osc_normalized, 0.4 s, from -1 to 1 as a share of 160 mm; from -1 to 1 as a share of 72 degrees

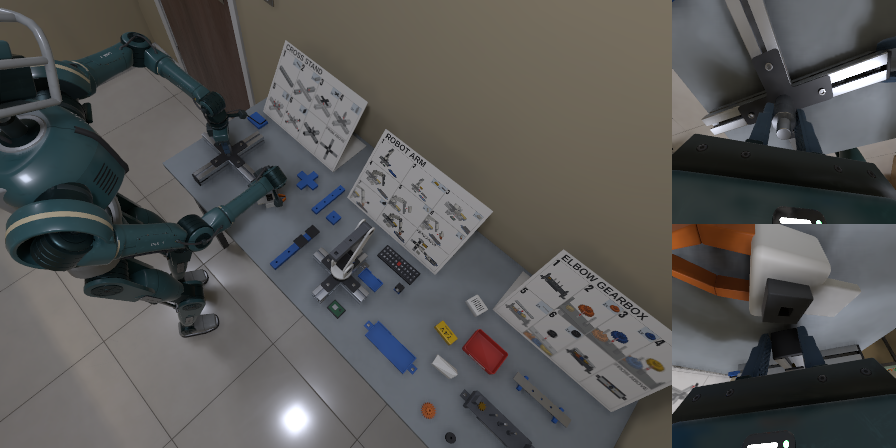R 485 73 22, -23 53 -82, -91 -42 -1, 38. L 416 225 85, -1 1 -100, -16 -99 0, 29. Base. Camera 438 -701 1158, 20 41 -89, 93 -35 5

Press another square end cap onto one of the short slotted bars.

[-0.003, -0.002, -0.001, -0.002, 0.000, 0.002, -0.01, 0.000, 0.000, 0.000, 0.000, 0.000, 0.000, 0.71, 0.000, 0.000, 0.000]
